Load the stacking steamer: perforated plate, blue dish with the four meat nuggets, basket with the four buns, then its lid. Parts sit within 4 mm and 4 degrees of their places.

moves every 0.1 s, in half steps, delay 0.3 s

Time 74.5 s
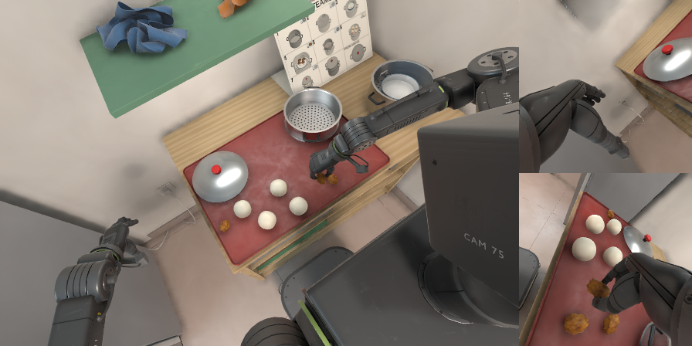C562 R530678339509600501401509491014t512520605i513557606m505537558r492534551l482533546e621605352 L403646282497600508541509409080t513510603i518411604m503410605r489410602l476412586e432600185

R607466603500544498500
R606464605500544498500
R608464605500544498500
R608464605502546498500
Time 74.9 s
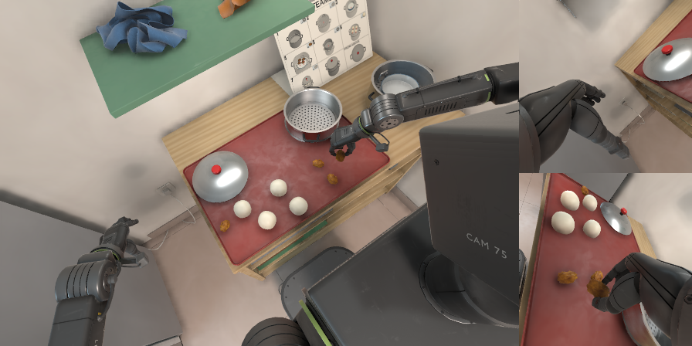C562 R547672357508600498402508517014t512520605i513557606m505537558r492534551l482533546e637599340 L403645282497600508541509409080t513510603i518411604m503410605r489410602l476412586e432600185

R609464603502546498500
R607464603500544500500
R607464603500544500500
R607464603500544498500
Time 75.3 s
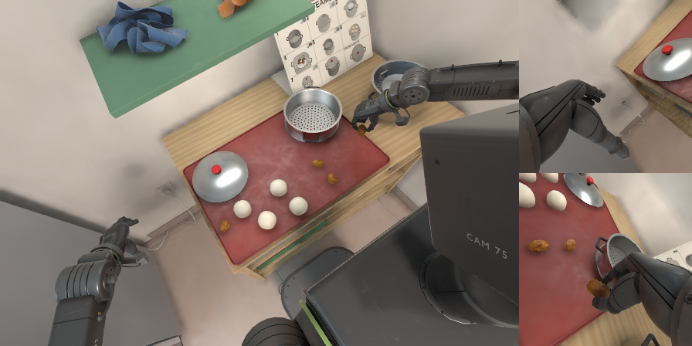C562 R566666376508600496410509543014t512520605i513557606m505537558r492534551l482533546e645596331 L403645282497600508541509409080t513510603i518411604m503410605r489410602l476412586e432600185

R607466603502544498500
R605474603502544498500
R595498592502540498500
R581528579500534498500
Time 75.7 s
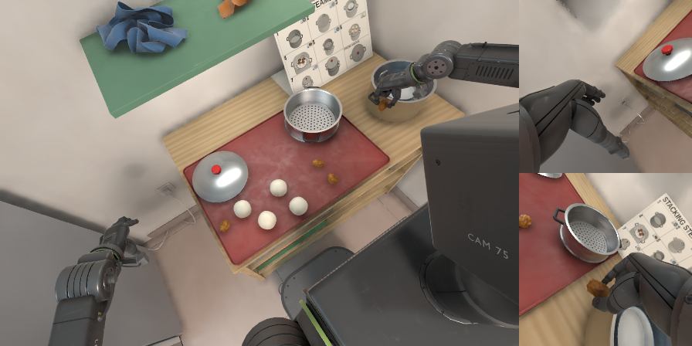C562 R585659394506600493425509566014t512520605i513557606m505537558r492534551l482533546e647594328 L403645282496600508541509409080t513510603i518411604m503410605r489410602l476412586e432600185

R558556555500524498500
R534572534502516498500
R515570516
R505558503
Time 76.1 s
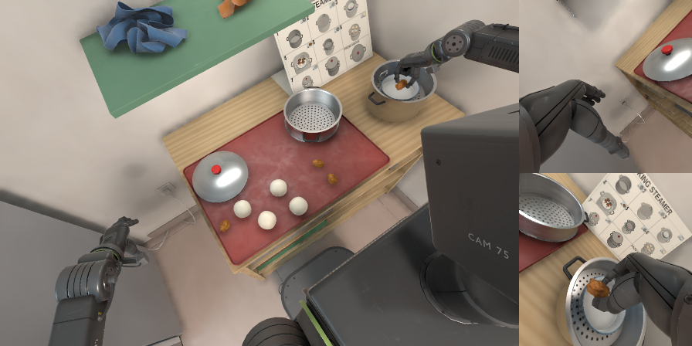C562 R601660410504600492443509581014t512520605i513557606m505537558r492534551l482533546e645595332 L403645282496600508541509409080t513510603i518411604m503410605r489410602l476412586e432600185

R500536498
hold
hold
hold
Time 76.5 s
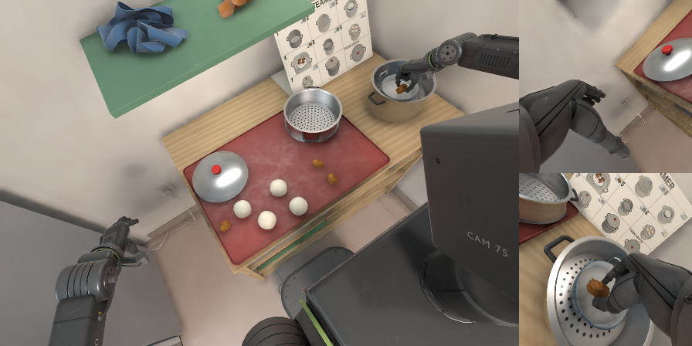C562 R604672414504600492447509584014t512520605i513557606m505537558r492534551l482533546e642597335 L403645282496600508541509409080t513510603i518411604m503410605r489410602l476412586e432600185

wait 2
R498498498
hold
R498498498
hold
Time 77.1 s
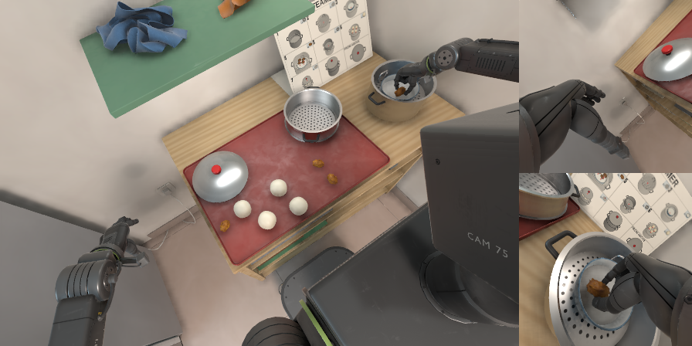C562 R604673414505600493447509584014t512520605i513557606m505537558r492534551l482533546e642598335 L403645282496600508541509409080t513510603i518411604m503410605r489410602l476412586e432600185

hold
R500510500
R500522500
R500530500
R500528500
R502518498
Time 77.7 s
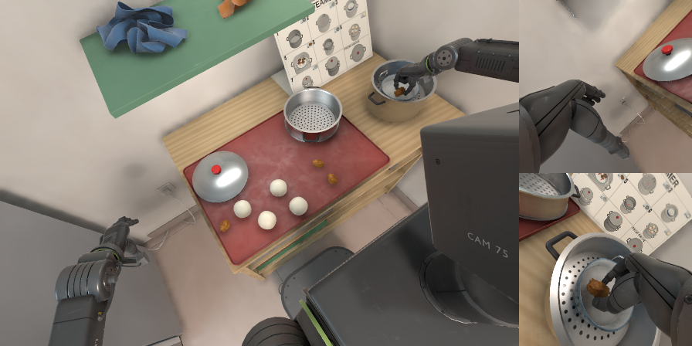C562 R604674414505600493447508584014t512520605i513557606m505537558r492534551l482533546e641598336 L403645282496600508541509409080t513510603i518411604m503410605r489410602l476412586e432600185

hold
hold
hold
R500500500t501505499i500496499
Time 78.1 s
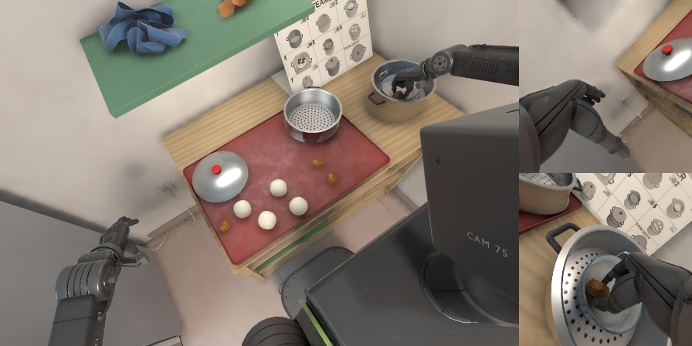C562 R604678414505600493447509584014t512520605i513557606m505537558r492534551l482533546e640599337 L403645282496600508541509409080t513510603i518411604m503410605r489410602l476412586e432600185

Rt500502500i500499500
R498498500t500499500i500501500
Rt500498500i500501500
Rt500498500i500502500
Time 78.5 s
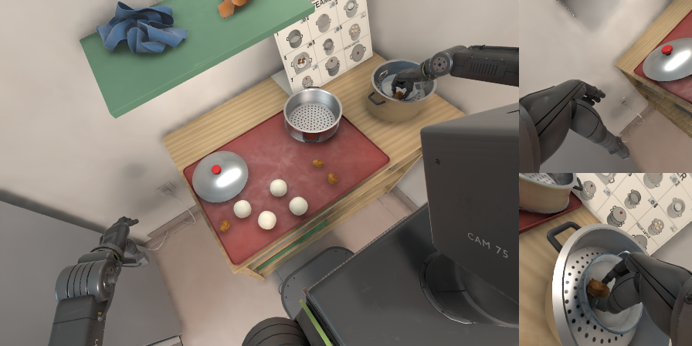C562 R604679414505600493447509584014t513520605i512557606m505537558r492534551l482533546e640599337 L403645282496600508541509409080t513510603i518411604m503410605r489410602l476412586e432600185

Rt500497500i500502500
Ri500502500
Rt500499500i500502500m500500502r500500501l500500501
R500488498t500501500i500501500r500500502
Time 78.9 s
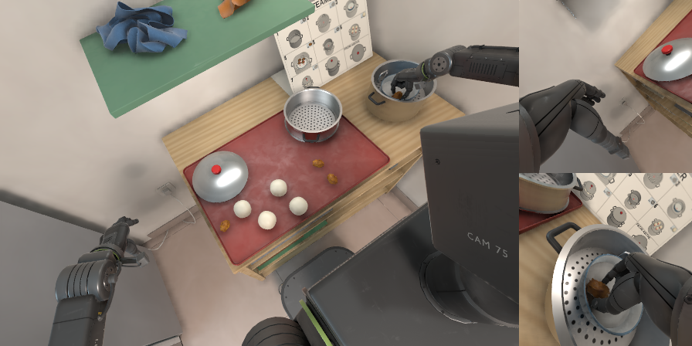C562 R604678414505600493447509584018t512518605i513559606m505537558r492534551l482533546e640599337 L403645282496600508541509409080t513510603i518411604m503410605r489410602l476412586e432600185

R500476498r500499503l500499502
R500462498i500499500m500500502l500499502
R502452498r500500502l500500501
R502444498m500500502l500500501
R500444498m500500502r500500501l500500501
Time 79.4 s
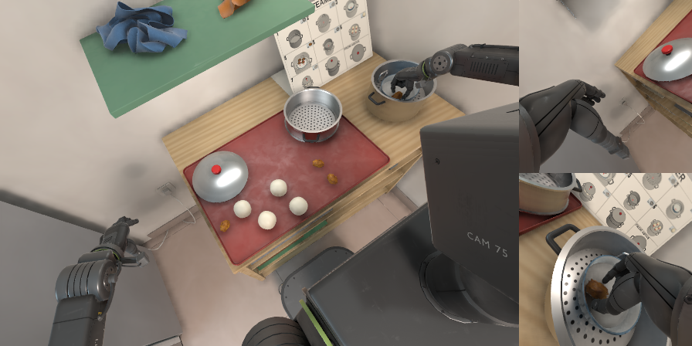C562 R603676414504600493447508584019t512517605i513561606m505536559r492534553l482533548e641598336 L403645282496600508541509409080t513510603i518411604m503410605r489410602l476412586e432600185

R500460498i500500499
hold
Rt500501500
hold
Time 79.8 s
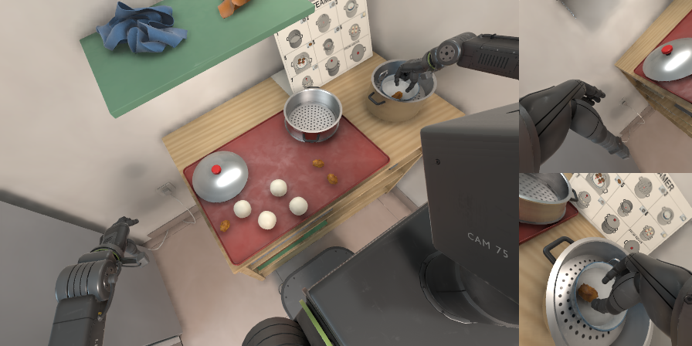C562 R604667414505600493447508584018t512518605i513561606m505536562r492534555l482532549e643596334 L403645282496600508541509409080t513510603i518411604m503410605r489410602l476412586e432600185

hold
R497476495
R492456490500494500500
R474448470500482500500
R452458447500468500500
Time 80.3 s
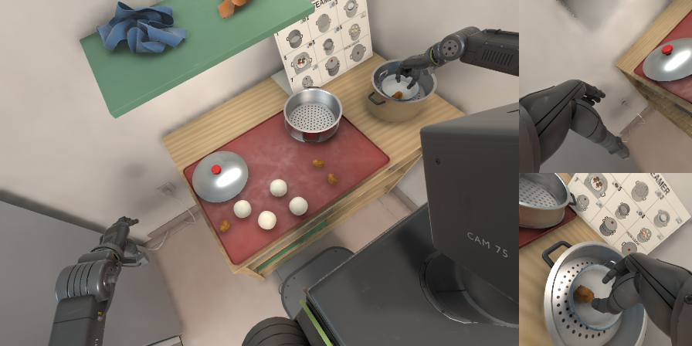C562 R604666414505600493447509584018t512518605i513561605m505536562r492534555l482532550e643596333 L403645282496600508541509409080t513510603i518411604m503410605r489410602l476412586e432600185

R429484423500452500500
R416510408500442500500
R406528398498436500500
R402532395498434502500
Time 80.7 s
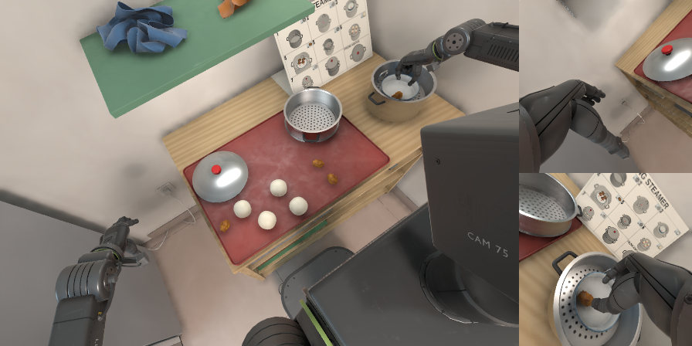C562 R598658408506600494437508577018t512518605i513561605m505536562r492534555l482532550e646594330 L403645282496600508541509409080t513510603i518411604m503410605r489410602l476412586e432600185

R402532395498432502500
R403534393498432502500
R401534392498432502500
R401534392498432502500
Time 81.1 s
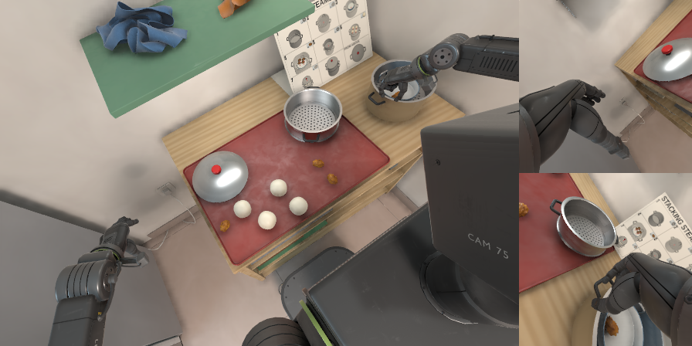C562 R582662391508600497412509547018t512518605i513561605m505536562r492534555l482532550e646595330 L403645282496600508541509409080t513510603i518411604m503410605r489410602l476412586e432600185

R401534392498434502500
R403534393500434500500e452524551
R403534393500434500500
R406532396500434502500
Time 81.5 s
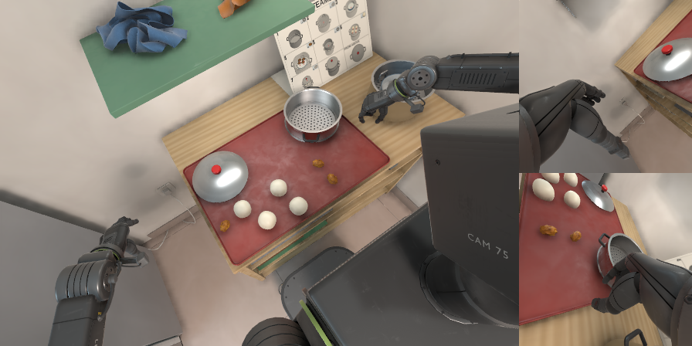C562 R565668373509600500401509508018t512518605i513561605m505536562r492534555l482532550e641598336 L403645282496600508541509409080t513510603i518411604m503410605r489410602l476412586e432600185

R414530404498440502500
R425526414498446502500
R439520432500458500500
R454514447500468500500
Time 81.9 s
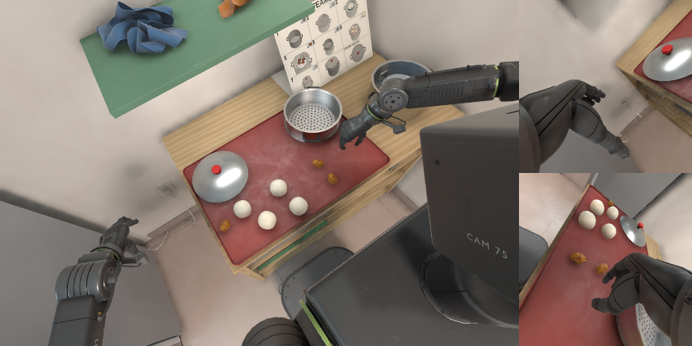C562 R547674354508600503405509469018t512518605i513561605m505536562r492534555l482532550e630603345 L403645282496600508541509409080t513510603i518411604m503410605r489410602l476412586e432600185

R474508468500480500500
hold
R499500496
hold
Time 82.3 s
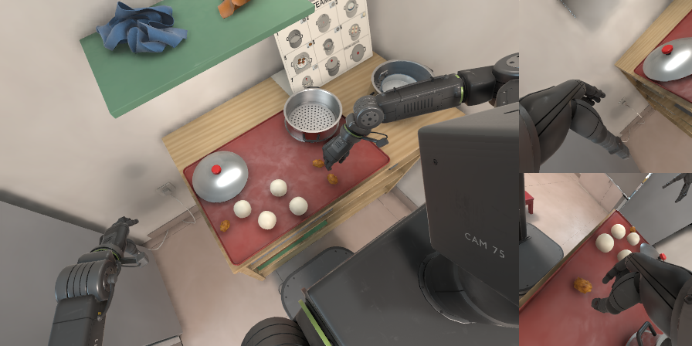C562 R537678343508600505416509446018t512518605i513561605m505536562r492534555l482532550e621608351 L403646282496600508541509409080t513510603i518411604m503410605r489410602l476412586e432600185

hold
hold
hold
R502500500
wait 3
R505516495t500496499i500503500
R508534490e496506501
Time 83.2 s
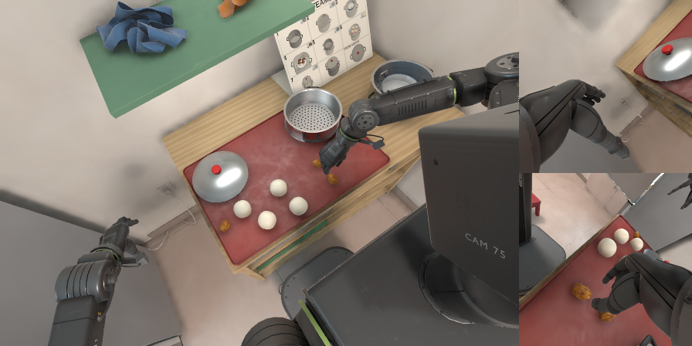C562 R536678342508600505418509444018t512518605i513561605m505536562r492534555l482532550e620608351 L403645282497600508541509409080t513510603i518411604m503410605r489410602l476412586e432600185

R509554488
R508560490
R506556493
R503546497
R502528498
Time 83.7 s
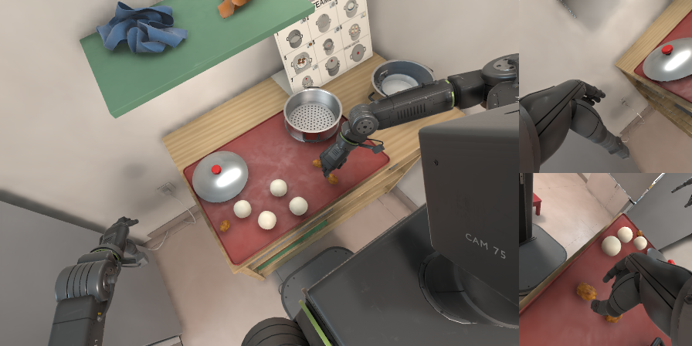C562 R537685341508600505418509444023t512515604i513563605m505536562r492534555l482532550e619610351 L403645282496600508541509409080t513510603i518411604m503410605r489410602l476412586e432600185

hold
hold
hold
Rt500503500i500498500
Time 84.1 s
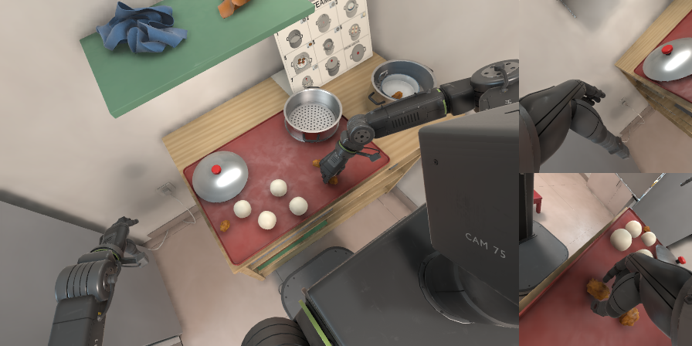C562 R537692340508600505418509444023t512515604i513564605m505536562r492534555l482532550e618613351 L403645282497600508541509409080t513510603i518411604m503410605r489410602l476412586e432600185

Rt500505500i500496500
hold
Ri500496500
Rt500503500i500496500
hold
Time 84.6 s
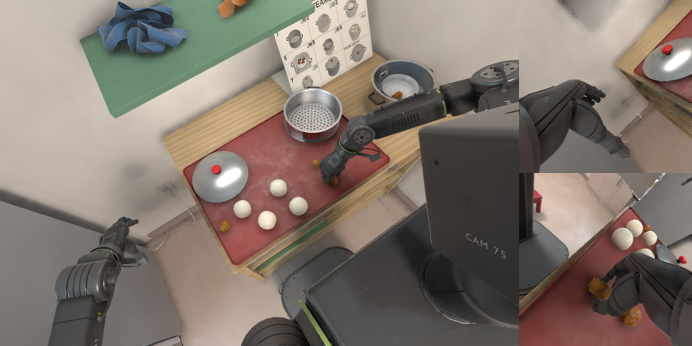C562 R537692340508600505418509444018t512518604i513561605m505536562r492534555l482532550e618613351 L403645282497600508541509409080t513510603i518411604m503410605r489410602l476412586e432600185

Rt500499500i499500500
Rt500503499i500497499m500500499r500500499
Rm500500498r500500498l501501498
Ri501496500m500500497
Ri501496500r500500498
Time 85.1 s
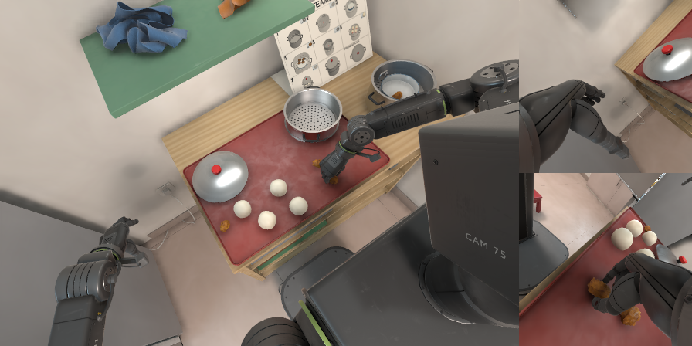C562 R537692340507600505418509444016t512519604i512559605m505536562r492534555l482532550e618613351 L403645282497600508541509409080t513510603i518411604m503410605r489410602l476412586e432600185

Rt500503500m500500498r500500498l500500498
R500496498m500500498
R500478498i500496499r500501498
R502456500t501504500
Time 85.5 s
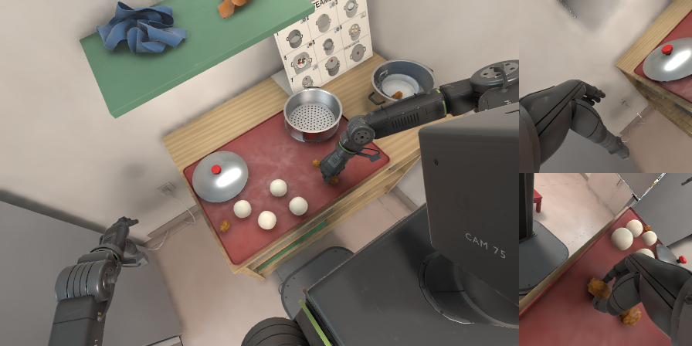C562 R537692340507600505418509444015t512520604i513558605m505536559r492534553l482533547e618613351 L403645282497600508541509409080t513510603i518411604m503410605r489410602l476412586e432600185

R502442500
R500440498
R502458498
hold
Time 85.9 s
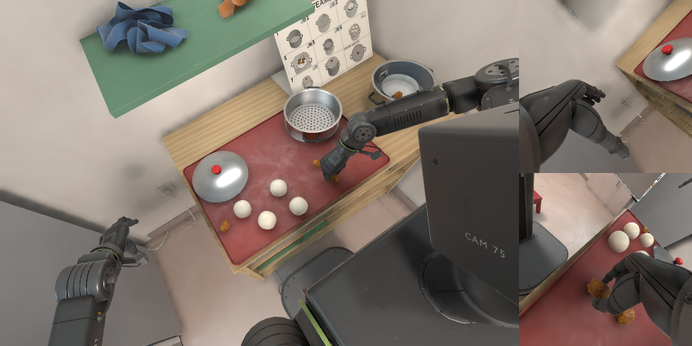C562 R537686340507600505418509444015t513520604i513558605m505536558r492534551l482533546e620611351 L403645282497600508541509409080t513510603i518411604m503410605r489410602l476412586e432600185

hold
hold
hold
R514492513500508502500
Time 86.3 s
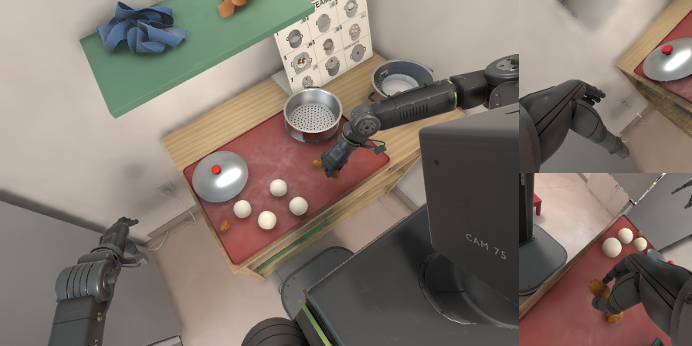C562 R537681340508600505418509444015t513520604i513558605m505536558r492535551l482533546e621609350 L403645282497600508541509409080t513510603i518411604m503410605r489410602l476412586e432600185

R530486531500518502500
R552478552500530500500
R568472566500538500500
R585464582500548500500
R594460594500556500500
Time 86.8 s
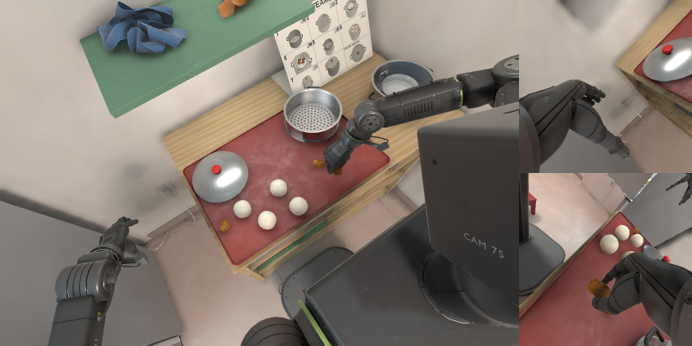C562 R542679345507600504413508452015t513520604i513558605m505536558r492535551l482533546e626606348 L403646282497600508541509409080t513510603i518411604m503410605r489410602l476412586e432600185

R603458602500562498500
R604456606500562498500
R606454607500562500500
R606454607500562500500
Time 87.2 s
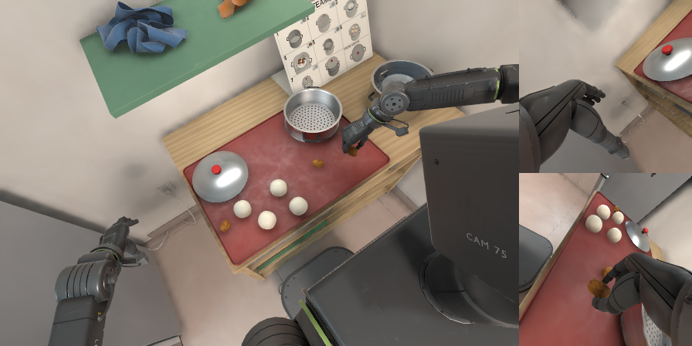C562 R557672361508600501402508482015t513520604i513558605m505536558r492535551l482533546e639600338 L403645282497600508541509409080t513510603i518411604m503410605r489410602l476412586e432600185

R606454607500564498500
R606454607500564498500
R604456604502564498500
R604456606502562498500
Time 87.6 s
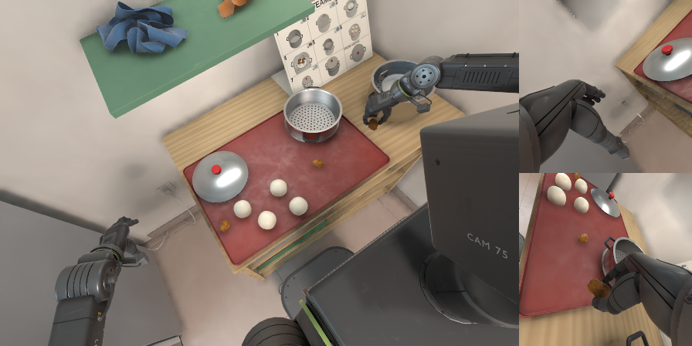C562 R576664380508600498402509520015t513520604i513558605m505536558r492535551l482533546e646595330 L403645282496600508541509409080t513510603i518411604m503410605r489410602l476412586e432600185

R606454607502562498500
R604458604500562498500
R601472602502562498500
R592496594500558498500
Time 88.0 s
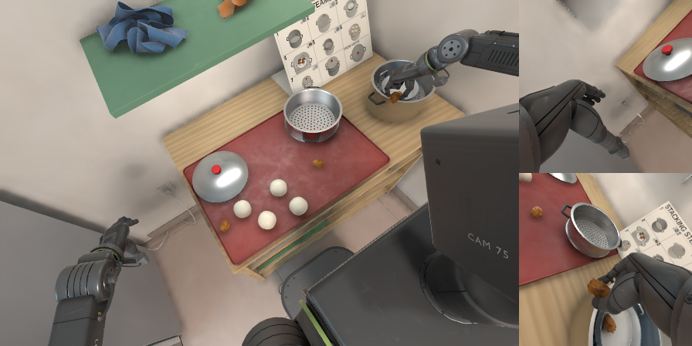C562 R594657399507600494417509556015t513520604i513558605m505536558r492535551l482533546e647593328 L403645282496600508541509409080t513510603i518411604m503410605r489410602l476412586e432600185

R574530573502544498500
R550562552502530498500
R527580528502516498500
R510582510
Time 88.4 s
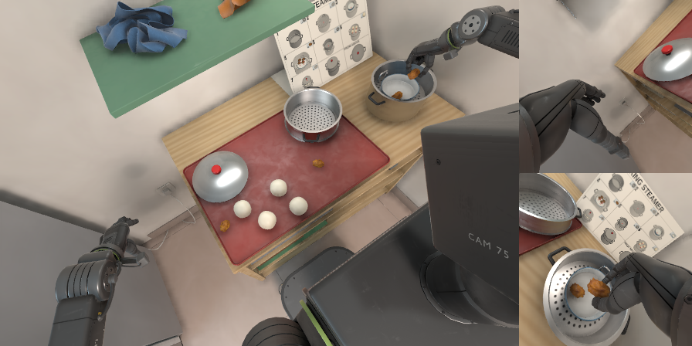C562 R610655416504600492441509581015t513520604i513558605m505536558r492535551l482533546e644595332 L403645282496600508541509409080t513510603i518411604m503410605r489410602l476412586e432600185

R502572500
R498558498e486512515
R500536498e490504510
Rt499505499
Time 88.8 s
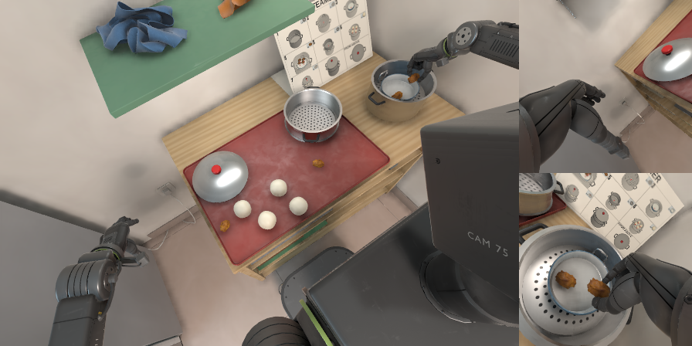C562 R614669420504600492447509585015t513520604i513558605m505536558r492535551l482533546e641599336 L403645282496600508541509409080t513510603i518411604m503410605r489410602l476412586e432600185

hold
hold
hold
hold
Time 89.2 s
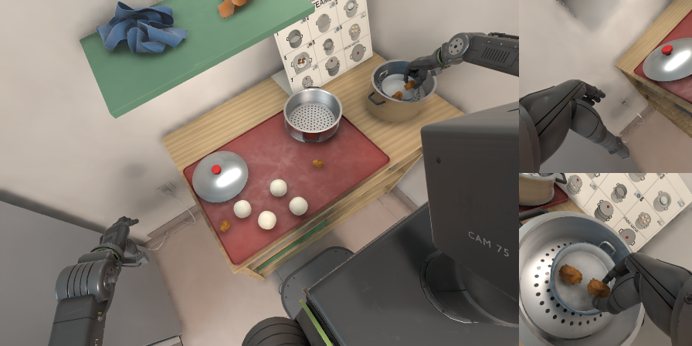C562 R614673420504600492447509585014t512520604i513558605m505536558r492535551l482533546e639599338 L403645282496600508541509409080t513510603i518411604m503410605r489410602l476412586e432600185

R498498498
hold
hold
R500498498500502500500t501504499
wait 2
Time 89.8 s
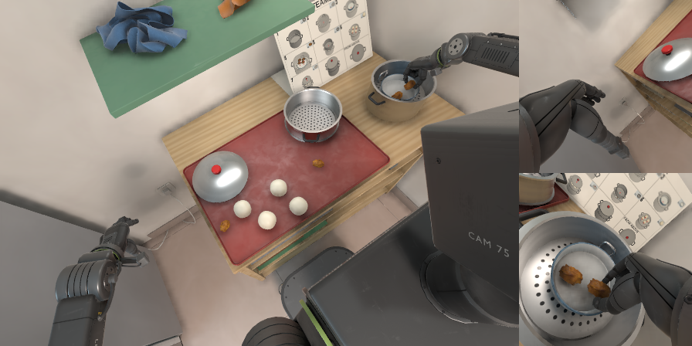C562 R614673420505600492447509585014t512520604i513558605m505536558r492535551l482533546e640599338 L403645282496600508541509409080t513510603i518411604m503410605r489410602l476412586e432600185

hold
R499510496
R499520494500502500500
R499528494
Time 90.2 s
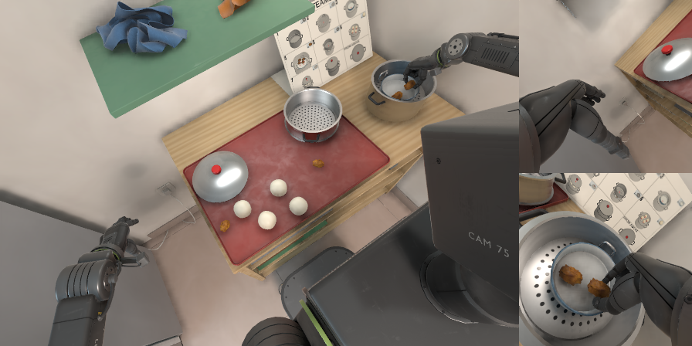C562 R614673420504600492448509585014t512521604i513558605m505536558r492535551l482533546e640599338 L403645282496600508541509409080t513510603i518411604m503410605r489410602l476412586e432600185

R501526496
R500518498
hold
hold
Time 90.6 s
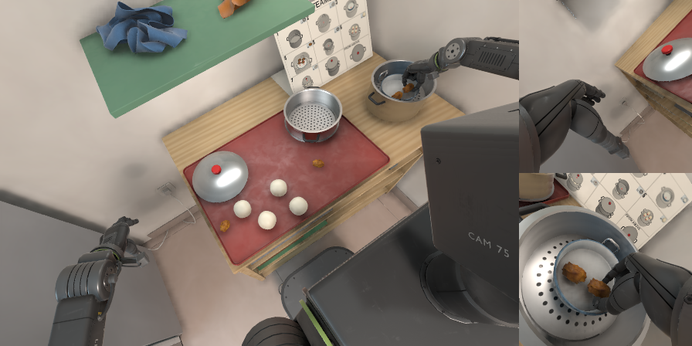C562 R614678420504600492449509585014t512521604i513558605m505536558r492535551l482533546e639600338 L403645282496600508541509409080t513510603i518411604m503410605r489410602l476412586e432600185

hold
Rt501503500i500497500
R500500500t500501500i500499500
Rt500499500i500501500
Rt500499500
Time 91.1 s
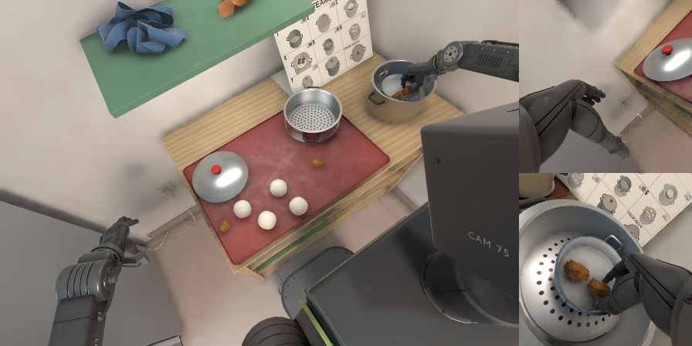C562 R614679420504600492449509585014t512521604i513558605m505536558r492535551l482533546e638601339 L403645282496600508541509409080t513510603i518411604m503410605r489410602l476412586e432600185

Rt500499500i500501500
hold
hold
R500496498
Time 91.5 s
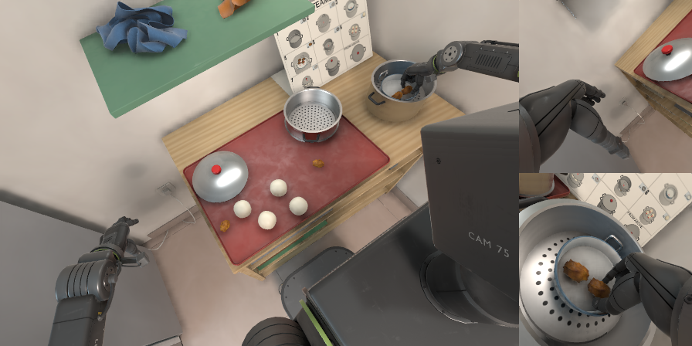C562 R614679420504600492449509585016t513519604i513559605m505536558r492535551l482533546e638601339 L403645282496600508541509409080t513510603i518411604m503410605r489410602l476412586e432600185

R500486498
R500474498
R500462498
R500452498i500501500m500500502r500500502l500500501
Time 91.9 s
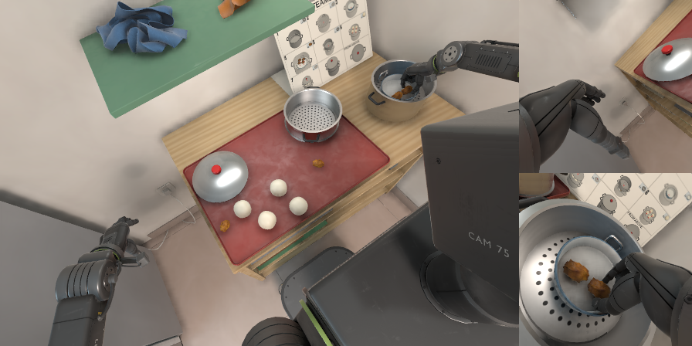C562 R614678420504600492449509585017t513519604i513560606m505536558r492535551l482533546e638601339 L403645282496600508541509409080t513510603i518411604m503410605r489410602l476412586e432600185

R500444498t500499500m500500503r500499502l500500502
R500444498m500500504r500499504
R498460498m500500502r500499502
R500480498m500500502r500500502l500500501
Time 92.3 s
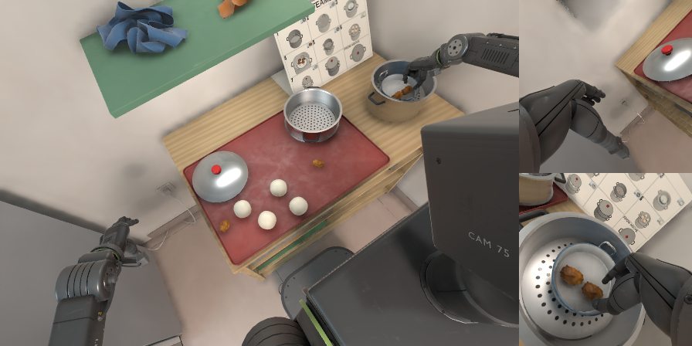C562 R614671420505600492449509585017t513519604i513560606m505536559r492534552l482533547e640598337 L403645282496600508541509409080t513510603i518411604m503410605r489410602l476412586e432600185

Rl500500501
Rl500500501
Rl500500501
R500494498
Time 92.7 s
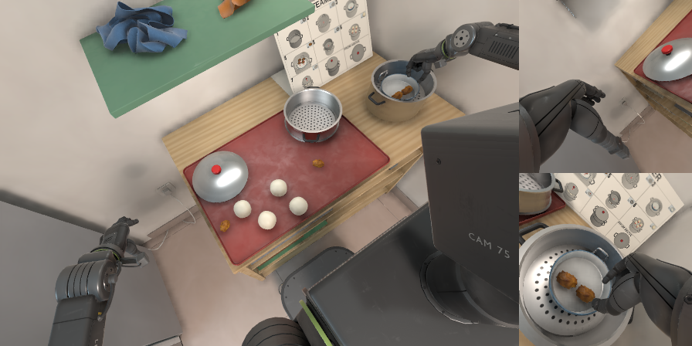C562 R614666420504600492449509585018t512518604i513561606m505536562r492534555l482533549e642597336 L403645282496600508541509409080t513510603i518411604m503410605r489410602l476412586e432600185

R499476496500502500500
R492456492500504500500
R473442476500510502500
R450440458497516503500
R422466436497526505500
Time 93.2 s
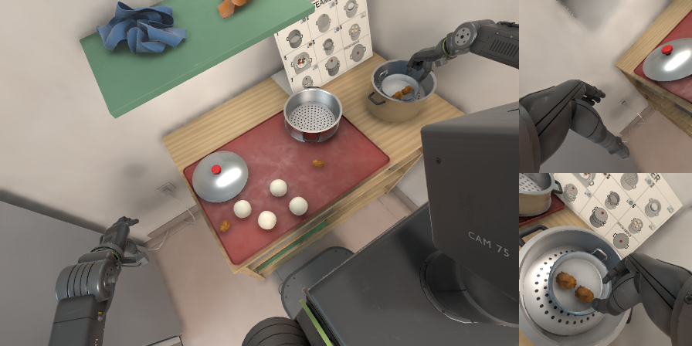C562 R613663420504600492450509586018t512518604i513561606m505536562r492534555l482533550e642596335 L403645282496600508541509409080t513510603i518411604m503410605r489410602l476412586e432600185

R401496419494534507500
R387522406494540507500
R382532403494540509500
R380536402494540509500
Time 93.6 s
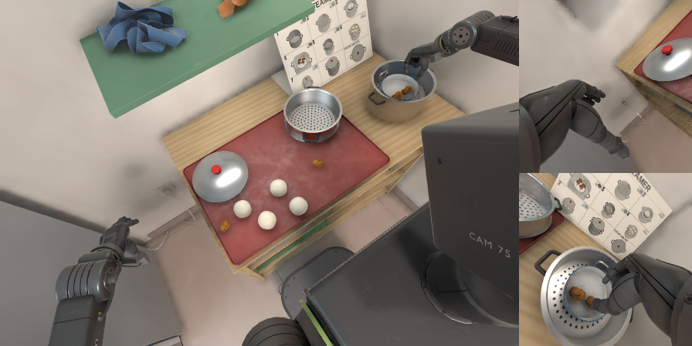C562 R601656410501599490462510592018t512518604i513561606m505536562r492534555l482533550e646594330 L403645282496600508541509409080t513510603i518411604m503410605r489410602l476412586e432600185

R380536402495542511500
R380536402495542511500
R382534403495542511500e453530555
R382534403496542509500e437534566
